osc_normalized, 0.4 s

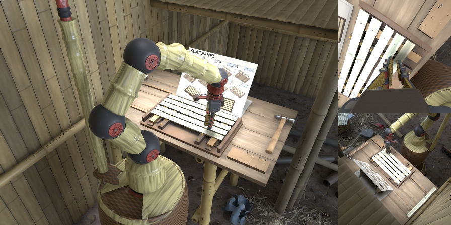R 420 -96 874, 8 9 -99, -82 -55 -11, 11. Base. Camera -522 -485 1713, 66 44 -61, 54 -84 -2

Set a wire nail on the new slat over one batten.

[0.021, -0.390, -0.004, 0.043, -0.086, 0.456, 0.83, 0.000, 0.000, 0.000]
